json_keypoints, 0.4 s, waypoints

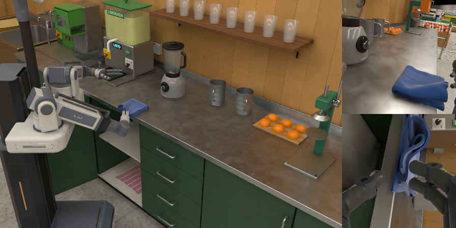R 406 214 918, 0 97 -24, -1 24 97, 28, tips 0 -25 145, 12 20 146, -12 19 146. L 308 523 1069, 90 -42 5, -43 -90 9, 126, tips 0 76 146, 12 -74 147, -12 -74 147. Camera 628 -1809 2073, 2 87 -49, 100 -2 1
{"right": {"points": [406.7, 97.6, 946.3, 406.6, 208.6, 894.7, 406.2, 219.8, 941.1], "thumb": [0.0, -25.5, 144.6], "index": [11.5, 19.6, 145.6], "middle": [-11.5, 19.1, 145.7]}, "left": {"points": [199.8, 573.7, 1062.8, 277.3, 457.2, 1075.4, 339.5, 588.8, 1062.9], "thumb": [0.0, 75.6, 145.6], "index": [11.5, -73.6, 146.6], "middle": [-11.5, -73.9, 146.8]}}

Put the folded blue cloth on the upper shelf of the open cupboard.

{"right": {"points": [403.8, 95.8, 936.3, 406.3, 209.7, 891.1, 406.3, 218.3, 940.1], "thumb": [0.0, -24.0, 145.5], "index": [11.5, 22.8, 146.5], "middle": [-11.5, 23.2, 146.8]}, "left": {"points": [199.8, 573.7, 1062.8, 277.3, 457.2, 1075.4, 339.5, 588.9, 1062.9], "thumb": [0.0, 75.7, 145.3], "index": [11.5, -73.9, 146.5], "middle": [-11.5, -73.4, 146.6]}}
